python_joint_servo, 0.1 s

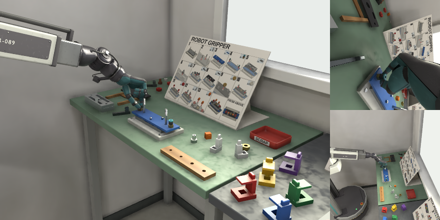R joints 11 71 61 -38 -36 12, 647 -197 57, -8 -48 -87, 99 -14 -1, 0, tips 13 37 121, 16 59 121, 7 32 75, -8 28 68, -16 30 58. Torso joints 708. Base. Camera -281 -968 529, 76 53 -38, 58 -82 0
arm.servo_j([0.190, 1.235, 0.061, -0.666, -0.628, 0.203])
arm.gripper.move(0.000)
arm.move_thumb(0.013, 0.037, 0.121)
arm.move_index(0.016, 0.059, 0.121)
arm.move_middle(0.007, 0.032, 0.075)
arm.move_ring(-0.008, 0.028, 0.068)
arm.move_little(-0.016, 0.030, 0.058)
torso.move(0.708)
base.move(0.000, 0.000, 0.000)

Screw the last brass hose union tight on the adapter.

arm.servo_j([0.113, 1.261, 0.104, -0.843, -0.978, 0.659])
arm.move_thumb(0.019, 0.056, 0.112)
arm.move_index(0.018, 0.045, 0.117)
arm.move_middle(0.007, 0.032, 0.072)
arm.move_ring(-0.008, 0.028, 0.065)
arm.move_little(-0.017, 0.031, 0.057)
